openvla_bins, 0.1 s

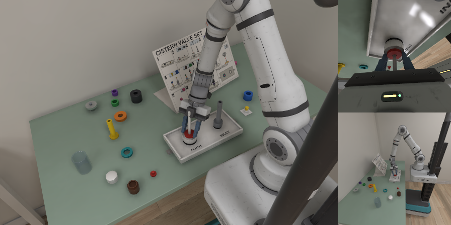R 81 77 996, -18 91 36, 85 33 -41, 41. Base. Camera 1627, -7 -71 -70

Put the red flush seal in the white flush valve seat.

128 128 128 128 128 128 122 128 128 128
